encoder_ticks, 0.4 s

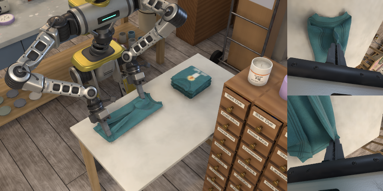R joints 80 63 -118 124 -150 54 -7, 411 -247 37, 50 3 -87, 87 5 50, 3. L joints 100 -3 -135 124 -139 69 48, 337 3 57, 54 -9 -84, 83 -13 55, 3. Torso joints 439. Base. Camera 1237 -657 1139, -58 43 -70, 62 79 -2
2961,2766,702,3454,338,2665,1970,3,3188,2012,517,3457,464,2833,2591,3,439,0,0,2048

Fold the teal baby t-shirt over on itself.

2933,2778,701,3473,276,2673,2007,0,3165,1997,504,3464,433,2864,2618,0,439,0,0,2048
